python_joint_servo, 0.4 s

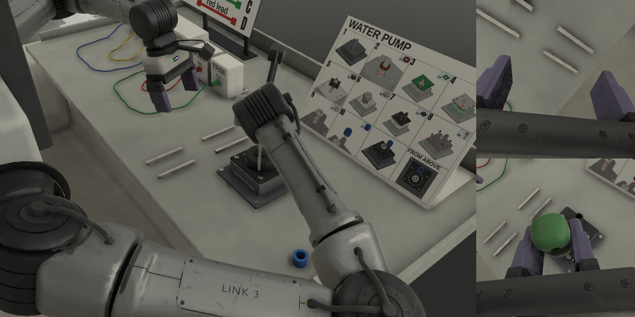R joints 73 47 -66 129 57 -55 35, 492 -73 227, 55 65 -52, 77 -64 0, 33. L joints 95 48 -88 126 93 -79 11, 428 142 174, 10 -23 -97, -92 -40 0, 94. Torso joints 580. Base. Camera 31 -610 687, 47 62 -64, 80 -59 1
right.servo_j([1.279, 0.820, -1.160, 2.249, 1.002, -0.957, 0.614])
right.gripper.move(0.033)
left.servo_j([1.654, 0.844, -1.531, 2.197, 1.624, -1.370, 0.196])
left.gripper.move(0.094)
torso.move(0.580)
base.move(0.000, 0.000, 0.000)

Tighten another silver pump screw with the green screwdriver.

right.servo_j([1.337, 0.678, -1.159, 1.956, 1.748, -0.881, -0.282])
right.gripper.move(0.000)
base.move(0.000, 0.000, 0.001)
